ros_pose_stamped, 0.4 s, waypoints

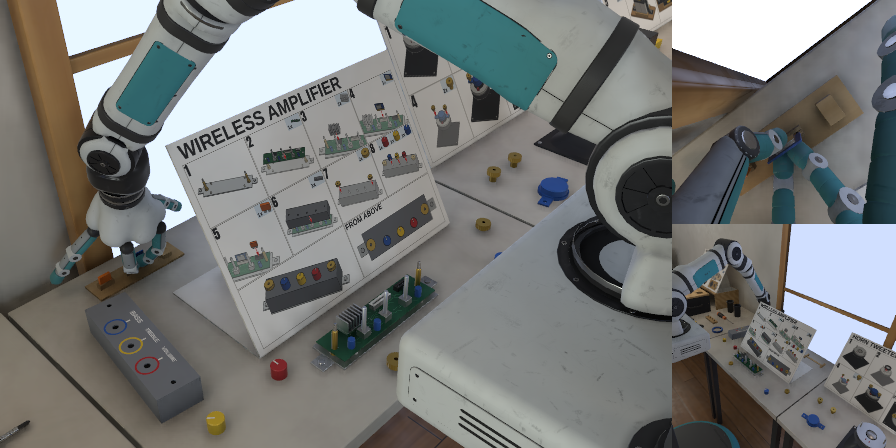R 727 127 830, 29 -13 -95, -96 0 -29, 4, tips 0 -9 147, 104 -34 136, 6 8 147, -7 8 147, -105 -34 135. Base. Camera -80 549 1505, 55 -60 -58, -73 -68 0
pose: {position: {x: 0.7269, y: 0.1273, z: 0.8298}, orientation: {x: -0.692, y: 0.704, z: -0.148, w: 0.058}}
gripper: {position: 0.0039}
thumb: {thumb_x: 0.0000, thumb_y: -0.0094, thumb_z: 0.1472}
index: {index_x: 0.1045, index_y: -0.0338, index_z: 0.1364}
middle: {middle_x: 0.0061, middle_y: 0.0079, middle_z: 0.1474}
ring: {ring_x: -0.0066, ring_y: 0.0080, ring_z: 0.1468}
little: {little_x: -0.1055, little_y: -0.0343, little_z: 0.1353}
base: {forward: 0.0000, left: 0.0000, turn_left: 0.000}

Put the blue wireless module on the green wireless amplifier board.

pose: {position: {x: 0.7264, y: 0.1268, z: 0.8327}, orientation: {x: -0.692, y: 0.704, z: -0.148, w: 0.058}}
gripper: {position: 0.0000}
thumb: {thumb_x: 0.0000, thumb_y: -0.0034, thumb_z: 0.1441}
index: {index_x: 0.1007, index_y: -0.0330, index_z: 0.1393}
middle: {middle_x: 0.0019, middle_y: 0.0027, middle_z: 0.1438}
ring: {ring_x: -0.0020, ring_y: 0.0032, ring_z: 0.1434}
little: {little_x: -0.0953, little_y: -0.0309, little_z: 0.1424}
